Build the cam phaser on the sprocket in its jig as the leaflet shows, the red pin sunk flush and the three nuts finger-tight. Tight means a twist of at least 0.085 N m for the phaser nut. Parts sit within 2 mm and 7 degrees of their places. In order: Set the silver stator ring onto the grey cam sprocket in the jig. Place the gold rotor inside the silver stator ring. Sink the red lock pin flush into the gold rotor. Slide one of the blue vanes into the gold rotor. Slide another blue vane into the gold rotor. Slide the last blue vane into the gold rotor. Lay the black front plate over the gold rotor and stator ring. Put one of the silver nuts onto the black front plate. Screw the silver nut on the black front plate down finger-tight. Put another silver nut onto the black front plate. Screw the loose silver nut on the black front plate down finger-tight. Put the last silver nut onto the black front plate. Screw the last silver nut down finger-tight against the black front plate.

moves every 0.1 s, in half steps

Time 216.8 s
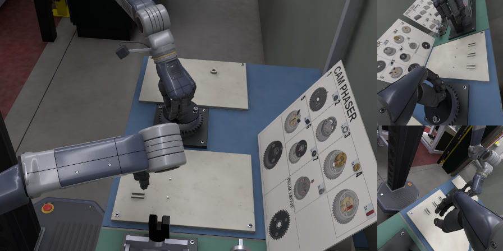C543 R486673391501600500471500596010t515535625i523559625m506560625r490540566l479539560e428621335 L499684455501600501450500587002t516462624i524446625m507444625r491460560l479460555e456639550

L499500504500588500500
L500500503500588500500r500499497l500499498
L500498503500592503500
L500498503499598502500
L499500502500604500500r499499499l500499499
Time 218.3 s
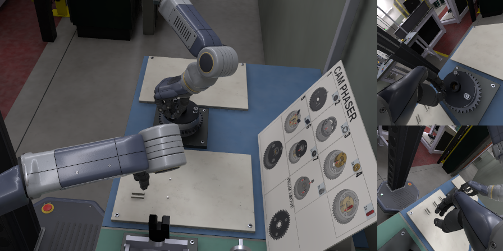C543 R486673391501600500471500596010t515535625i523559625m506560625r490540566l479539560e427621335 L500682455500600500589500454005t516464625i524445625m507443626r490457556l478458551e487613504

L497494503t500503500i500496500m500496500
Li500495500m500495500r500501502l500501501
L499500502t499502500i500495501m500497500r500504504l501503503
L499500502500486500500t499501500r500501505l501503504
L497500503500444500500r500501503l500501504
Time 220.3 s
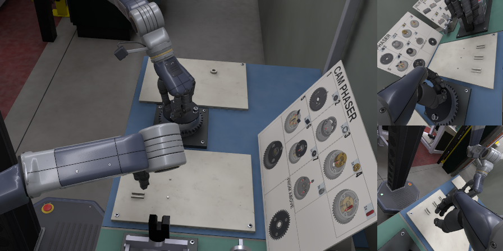C543 R486673391501600500471500596010t515535625i523559625m506560625r490540566l479539560e427621335 L499682455500600499424501565013t515467625i524439626m507438626r490460566l478460559e452645546

L500500500503392500500
L497502500503390500500e506544396
L496504502502390501500t500494500i500507500m500506500
L499502502502390501500e534506394
L496504502503404500500i500508499m500506499
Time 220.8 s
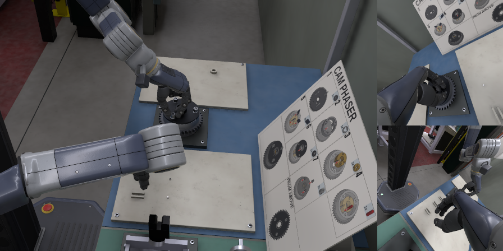C543 R486673391501600500471500596010t515535625i523559625m506560625r490540566l479539560e428621335 L500682455500600498405500467006t515464625i524444626m507443626r490460566l478460559e454656519

L496508502503446500500t500500499i500506499m500506499
L496512502t500497499i500502499m500502499
Lt501490497i499503499m499504498r500500499l501500499
L495510503502516501500t501488497r500500497l501500498
L496508502503556503500t501488496i499503499e484504552
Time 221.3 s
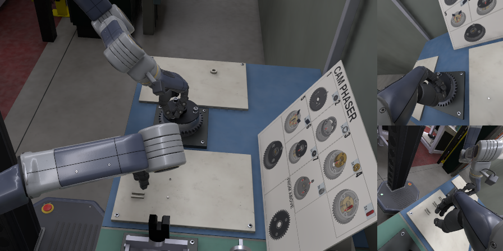C543 R486673391501600500471500596010t515535625i523559625m506560625r490540566l479539560e428621336 L500683455502600499414501450003t515464625i524448625m506444625r490460565l479460558e455656514

L496508505503594503500t500487496i499504498m500505498r500500497l500500497e472502587
L498506506502608501500e467496601
L498504506503610500500t498486496m500506498r500500497l500500498
L498504506503612500500t497485495i499504499m500507497r500500497l500499498e498456599
L500506506503610500500
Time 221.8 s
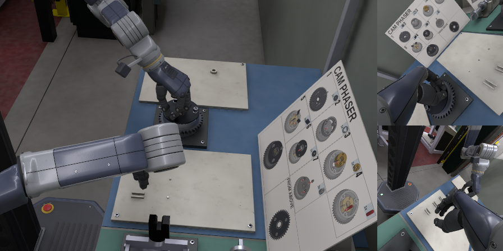C543 R485673391501600500471500596010t515535625i523559625m506560625r490540566l479539560e428621335 L499683455501600500410501543000t518462625i524449625m506444625r490460561l479460555e449652539

L500506506502604501500t497484494i499505498m499509496r500499498l500499498
L500506506502598501500t497483493r500499498l500499498
L500506506500594500500
L503504505500590500500t496484493i499502499r500499498l500499498
L503504505500590500500
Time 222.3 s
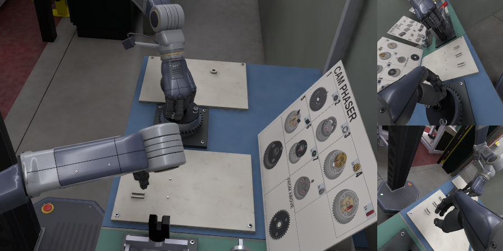C543 R486673391501600500471500596010t515535625i523559625m506560625r490540566l479539560e428621336 L499683456501600501479500598000t518460624i524451624m505444625r490459558l478458552e462632551

L503504503500592500500t494485494m500510495
L504504501500596500500i499503499m501509496r499499499
L503504500500604500500
L503504500500610500500e565468411
L501504498502610501500t493485494r500499499
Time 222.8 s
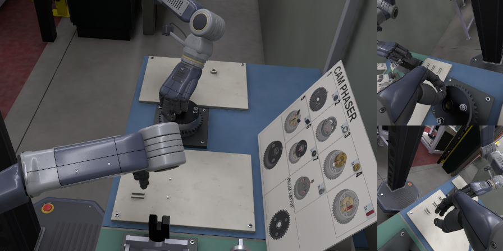C543 R486673392501600500471500596010t515535625i523559625m506560625r490540566l479539560e428621336 L500683456501600500567499574000t517461624i523451624m507443625r490458556l478458551e477625535

L500504497502610501500
L498502499500612500500e540462391
L497502497500612500500
L497504497503610500500i499500500
L497500497502600501500t496489496m499507497e509472417
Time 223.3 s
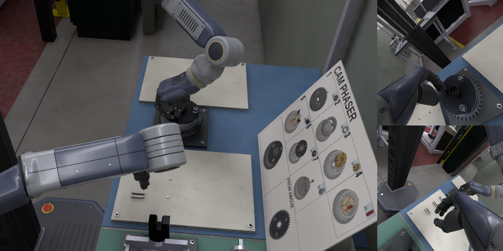C543 R486673391501600500471500596010t515535625i523559625m506560625r490540566l479539560e428621335 L500683456501600500598499479000t516461624i523451624m507443625r490457556l478458551e486616509

L496494499502560501500t499496499i501500500m500502500
L494488498500522500500t500501500i501499500m500499500
Lt500502500i500498500m500498500
L494492500t500503500i500497500m500497500
Lt500504500i500494500m500496500r500500501
